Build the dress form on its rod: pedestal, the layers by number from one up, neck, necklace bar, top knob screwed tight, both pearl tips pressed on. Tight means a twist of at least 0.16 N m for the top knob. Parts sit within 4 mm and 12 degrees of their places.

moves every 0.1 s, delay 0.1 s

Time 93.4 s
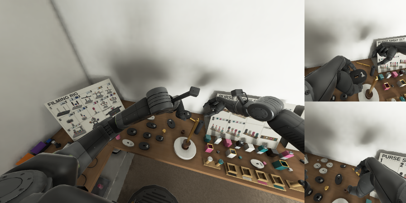C541 R574599344443581513523500597031t515515624i515578626m506544574r490540566l479539559e630575244 L539587330552585496490501401029t515484624i516425625m507455563r490458556l478458551e452595318 E515542

hold
hold
hold
L499499499t503479496r500499499
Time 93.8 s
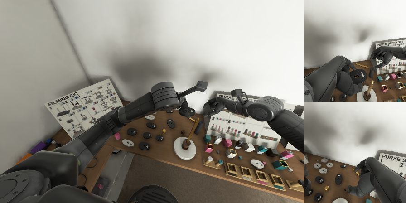C541 R574599344443581513523500597031t515515624i515578626m506544574r490540566l479539559e631575244 L540584330552585496490501400029t515484624i516425625m507455563r490458556l478458551e453594319 E515542

hold
hold
hold
hold
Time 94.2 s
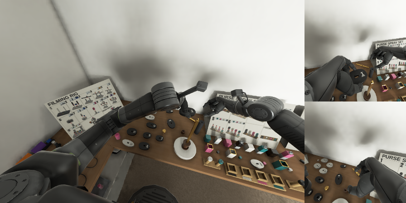C541 R574599344443581513523500597031t515515624i515578626m506544574r490540566l479539559e631575244 L540585329552585496490501400029t517484624i516425625m507455563r490457556l478458551e453594319 E515542

hold
L498499499
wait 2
L506498493e504493504
L515498487e510486507
L523499484e516483508
L524500485e517482507
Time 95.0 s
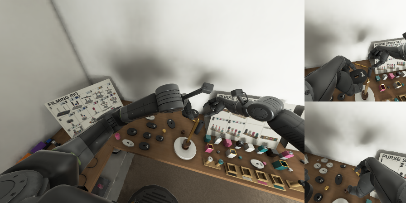C541 R574599344443581513523500597031t515515624i515578626m506544574r490540566l479539559e631575244 L547585325552585496490501400029t517484624i516425625m507455563r490457556l478458551e457589321 E515541

L519501487e513485506
L512502491e508489504
L505506495e501494503
L501508498e497496502
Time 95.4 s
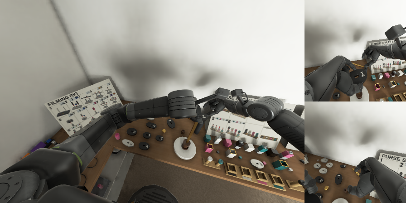C541 R574599344443581513523500597031t515515624i515578626m506544574r490540566l479539559e630575244 L552586322552585496490501400029t517484624i516425625m507455563r490457556l478458551e460585323 E515542

L499508499e494497502
L499506499e494496503
L499503499
L498501499
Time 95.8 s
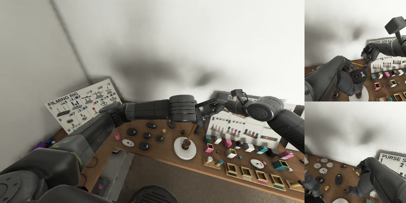C541 R574599344443581513523500597031t515515624i515578626m506544574r490540566l479539559e631575244 L552589322552585496490501400029t517484624i516425625m507455563r490457556l478458551e458583323 E515542

hold
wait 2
Le498496502
L498500499e497493503
L499502499e496491504
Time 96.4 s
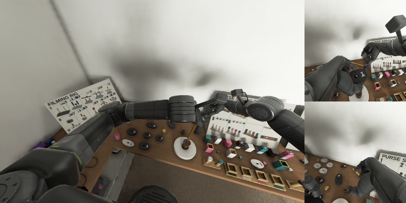C541 R574599344443581513523500597031t515515624i515578626m506544574r490540566l479539559e631575244 L552589322552585496491501400029t517484624i516425625m507455563r490457556l478458551e457582324 E515542

L499503499e496494503
L499506499e496498501
L498510499
L499520499
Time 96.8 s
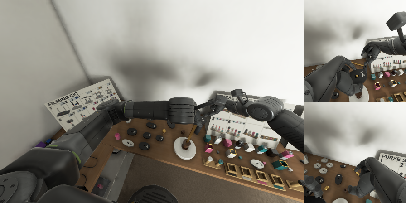C541 R574599344443581513523500597031t515515624i515578626m506544574r490540566l479539559e630575244 L552593322552585496490501400029t517484624i516425625m507455563r490457556l478458551e456581324 E515541

L498528499
L498541499
L498549498
L498553498
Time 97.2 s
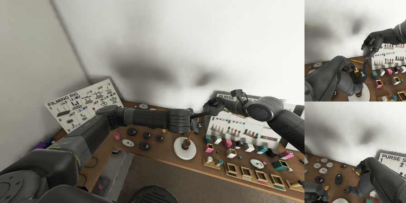C541 R574599344443581513523500597031t515515624i515578626m506544574r490540566l479539559e630575244 L552610322552585496490501400029t517484624i516425625m507455563r490457556l478458551e452590321 E515542

L499554498
L499553499
L499553499
L499549499e493520487
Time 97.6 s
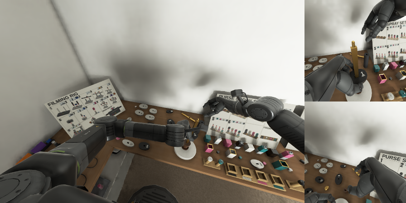C541 R574599344443581513523500597031t515515624i515578626m506544574r490540566l479539559e631575244 L552631322552585496490501400029t517484624i516425625m507455563r490457556l478458551e448600315 E515541

L499544498e495516489
L499532499e496511491
L498520499e497507493
L498509499
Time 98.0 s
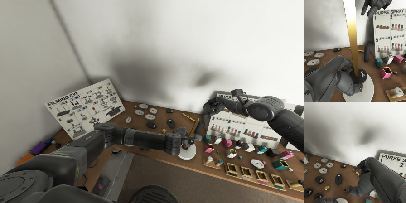C541 R574599344443581513523500597031t515515624i515578626m506544574r490540566l479539559e631575244 L552643322552585496490501400029t517484624i516425625m507455563r490457556l478458551e447605311 E515541

Lt500480496
L499500499
hold
hold
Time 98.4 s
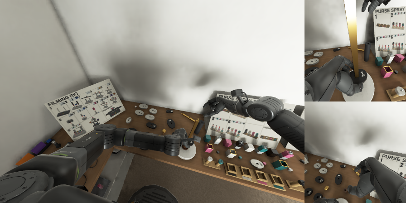C541 R574599344443581513523500597031t515515624i515578626m506544574r490540566l479539559e630575244 L552644322552585496490501400029t517484624i516425625m507455563r490457556l478458551e446605311 E515542

Lt500490499i500511499
Lt501500500i500501500
Lt500501500i500499500
Lt500502500i501499500
Lt500502500i500499500
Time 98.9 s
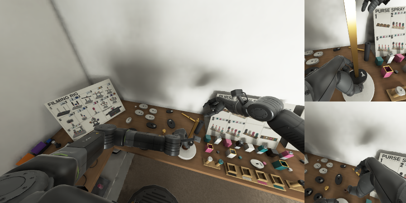C541 R574599344443581513523500597031t515515624i515578626m506544574r490540566l479539559e631575244 L552644322552585496490501400032t517486624i516422626m507455563r490457556l478458551e447605311 E515542

Lt500503500i500498500
Lt499506500i499493500m500501504r500501504l500501502
Lm500501506l500502505
Lt499503500m500500506r500502507l500501504
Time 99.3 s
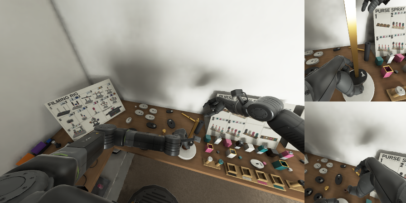C541 R574599344443581513523500597031t515515624i515578626m506544574r490540566l479539559e631575244 L552644322552585496490501400040t516491624i515416626m507456566r490458559l478460554e447605311 E515542

Lt499501500m500500506
L499499499m500500506r500499503l500500502
Lr500500502
L494494499r500500502
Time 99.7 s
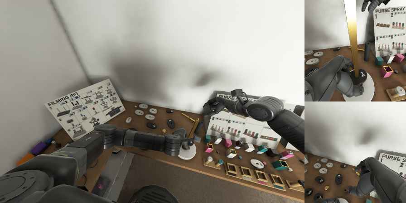C541 R574599344443581513523500597031t515515624i515578626m506544574r490540566l479539559e631575244 L552643322552585496490501400041t515492624i515415626m507456574r490459564l478460557e447605311 E515542

L485486500l501500502
L470481504501499500500r500501501
L456482510502498500500r500501501e459488505
L449487519503497500500l500501501e452485503
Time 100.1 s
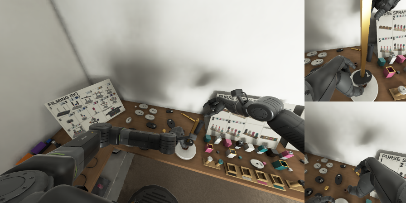C541 R574599344443581513523500597031t515515624i515578626m506544574r490540566l479539559e630575244 L542638324552585498492503400041t515492624i515415626m507456574r490460566l479460559e437603312 E515541

L450493529505496501500e454483500
L454497538506495502500e460484497
L459500541506494502500e466486497
L462504544506494502500e472488496
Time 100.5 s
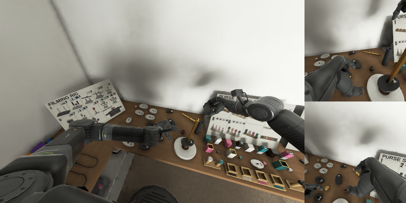C541 R574599344443581513523500597031t515515624i515578626m506544574r490540566l479539559e631575244 L524636338551586507498510400041t515492624i515415626m507456574r490460566l478461559e421596311 E515541

L466506545506494502500e478490497
L468506548506494502500e484491497
L470507549506494502500e489493498
L472506550507493502500e494494500
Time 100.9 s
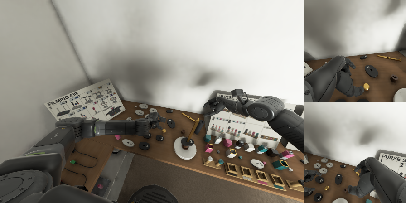C541 R574598344443581513523500597031t515515624i515578626m506544574r490540566l479539559e631575244 L511639357547586518506518402041t515492624i515415626m507456574r490460566l478461559e413593310 E515542

L474508551507493503500e498496502
L475508551506494503500e502498503
L475509551506494503500e504499503
L474509550506493503500e507500503
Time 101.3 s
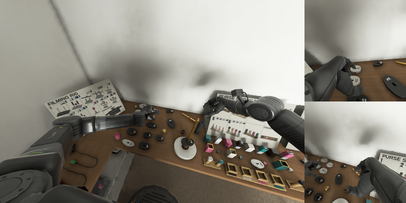C541 R574599344443581513523500597031t515515624i515578626m506544574r490540566l479539559e631575244 L501643378542586529513526404041t515492624i515415626m507456574r490460566l478461559e413591311 E515542

L475509551506493503500e511501505
L475508551506493503500e514502506
L475508551506493503500e518503507
L474508549506493503500e520503507
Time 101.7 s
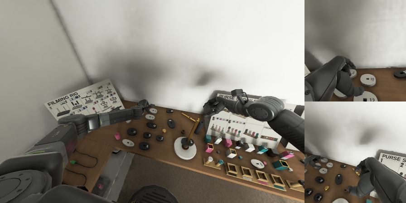C541 R574598343443581513523500597031t515515624i515578626m506544574r490540566l479539559e631575243 L489647402534585540521535409041t515492624i515415626m507456574r490460566l478461559e419592313 E515542

L473508549506494503500e523503507
L475506541505494503500e523503507
L480503531504495502500e520502506
L488501518503497501500
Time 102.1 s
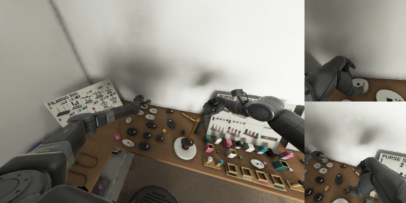C541 R574599343443581513523500597031t515515624i515578626m506544574r490540566l479539559e631575243 L480650417528583547526541413041t515492624i515415626m507456574r490460566l478461559e427592316 E515541

L495500508
hold
hold
hold
hold
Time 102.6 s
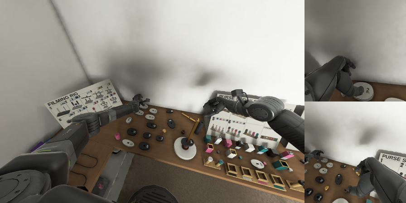C541 R574599343443581513523500597031t515515624i515578626m506544574r490540566l479539559e631575243 L480650419528583548527542413041t515492624i515415626m507456574r490460566l478461559e428593316 E515542

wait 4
L500498499
L501498499
hold
L500499499
hold
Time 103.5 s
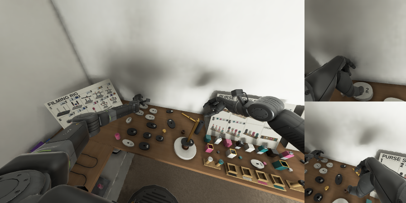C541 R574599343443581513523500597031t515515624i515578626m506544574r490540566l479539559e631575243 L480650419528583548527542413041t515492624i515415626m507456574r490460566l478461559e429593316 E515542

hold
L499509499t500495500i500504500
L498518499
L498523498t500495500i500504500
L498519499t500496500i500505500
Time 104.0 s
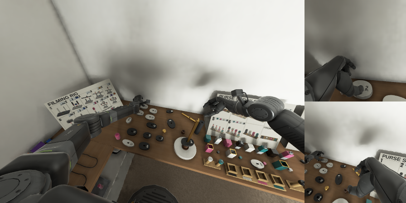C541 R574599343443581513523500597031t515515624i515578626m506544574r490540566l479539559e631575243 L480655419528583548527542413036t515488624i515418626m507456574r490460566l478461559e432596315 E515542

L499516498t500497500i500505500
L499512498t499497500i500505500
L500511494500500501500t498498501i500506500
L501509491t497500501i500506500
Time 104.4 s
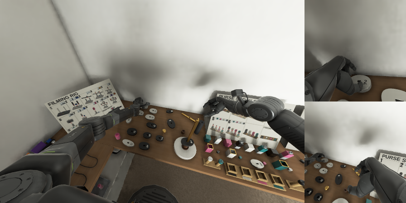C541 R574599344443581513523500597031t515515624i515578626m506544574r490540566l479539559e631575244 L480659419528583548527542413022t519477623i515424626m507456574r490460566l478461559e434598315 E515542

L502507488t496501501i500506500
L503505487t496503502i500506500
L503503486t496504502i500506500e492501498
L504502487t496504502i500506500
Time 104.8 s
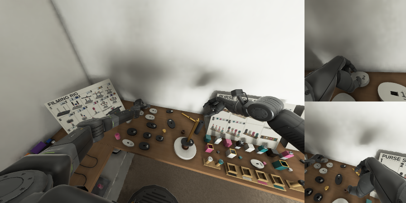C541 R574599344443581513523500597031t515515624i515578626m506544574r490540566l479539559e631575244 L481661414528583549527542413007t519466622i515432626m507456574r490460566l478461559e431599313 E515541

L502502491t496504502i500506500
L501501495t497503502i500506500
L499495499t498503502i501507500
L499487501t498502502i501507500
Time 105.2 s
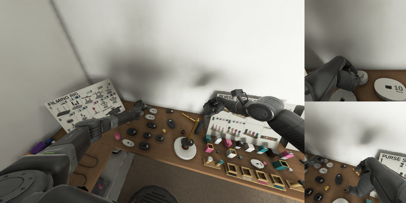C541 R574599344443581513523500597031t515515624i515578626m506544574r490540566l479539559e631575244 L482660412528583548527542413000t517464623i516440626m507456574r490460566l478461559e429599313 E515542

L498476503t498499501i501507500
L499469503t499496500i501507499
L499471502t500495500
L499479500t500495500
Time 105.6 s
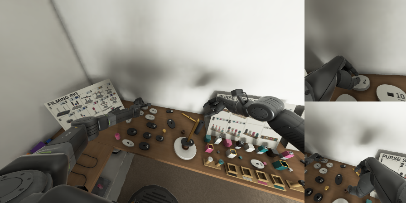C541 R574599343443581513523500597031t515515624i515578626m506544574r490540566l479539559e631575243 L482652413527583548527542413000t515463624i517448626m507456574r490460566l478461559e425595314 E515542

L499487500t500495500i500501500
Lt500496499i500503499
Lt501490496i502511496m500500498r500499498l500500499
Lt502483493i503518493m500500497r500500497l501500497
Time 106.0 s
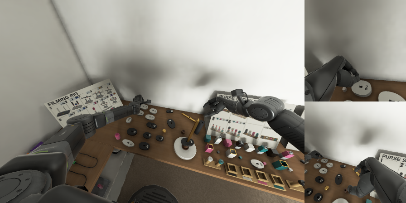C541 R574599343443581513523500597031t515515624i515578626m506544574r490540566l479539559e631575243 L482648413527583548526542413000t515460625i517448626m507456574r490460566l478461559e424593315 E515542

Lt503479491i504521491m500500497r500500497
Lt502480492m500500497r500500497l501499497
Lt502488496i501511496m500500497r500500497l501499497
Lt502489497i501509497m500500497r500500497l500500498
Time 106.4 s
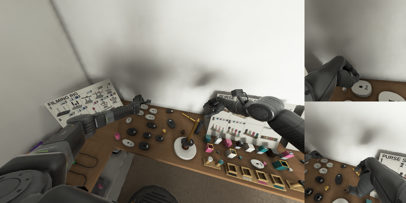C541 R574599343443581513523500597031t515515624i515578626m506544574r490540566l479539559e631575243 L481648413527583548526542413000t513459624i517451625m507456570r490460562l479461556e424593315 E515542

Lt502490497i501508497m500500497r500499498l500499498
Lt502492498i500505498m500500499l500499500
Lt501498500i499499501m500500502r500499502l500500502
Lt501497500m500500504r500500504l500501504
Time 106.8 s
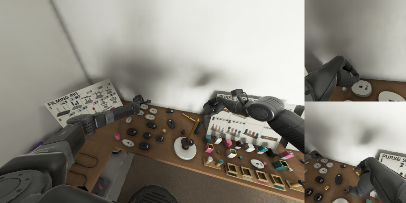C541 R574599343443581513523500597031t515515624i515578626m506544574r490540566l479539559e631575243 L481648413527583548526542413000t514461625i517450625m507456568r491459560l479460555e424593315 E515542

Lm500500505r500501504l500501504
Lt502484494i502513495m500500502r499500502l500500501
Lt503483494i503515495m500500498r499500498l500499498
Lt502491497i501507498
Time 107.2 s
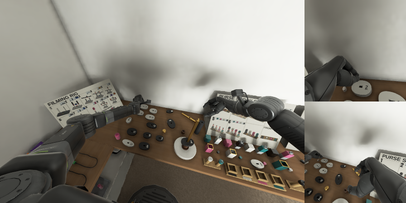C541 R574599343443581513523500597031t515515624i515578626m506544574r490540566l479539559e631575243 L481648413527583548526542413000t513459625i517450625m507456571r490459563l478460557e424593315 E515542

Lt502498499i500499500m500500499r500500499l501500500
Lt502489497i499509497l501501500
Lt502494499i500503499
Li500503499m500500501r500500501l500500501
Lt503484494i503514494m499500500r500499500l500499500
